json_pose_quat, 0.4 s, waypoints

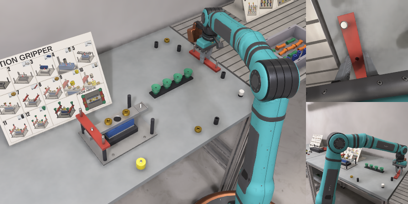R 679 -311 18, 0 0 -100, -3 100 0, 30. Base. Camera -172 696 1031, 54 -45 -72, -60 -80 4
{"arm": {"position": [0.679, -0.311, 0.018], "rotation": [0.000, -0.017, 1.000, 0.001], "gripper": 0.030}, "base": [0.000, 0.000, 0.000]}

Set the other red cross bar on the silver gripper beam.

{"arm": {"position": [0.663, -0.254, 0.065], "gripper": 0.022}}
